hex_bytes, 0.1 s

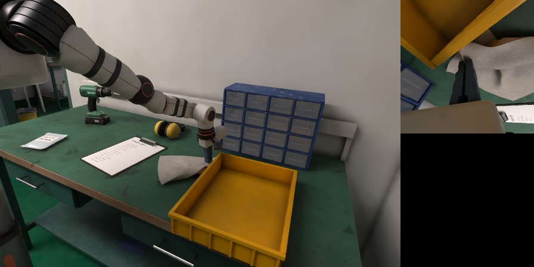R 52 474 842, 12 99 11, -72 16 -68, 2. Camera 1329, 1 39 92, 100 -4 0

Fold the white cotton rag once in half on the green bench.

7D479A7C583580388DFFF
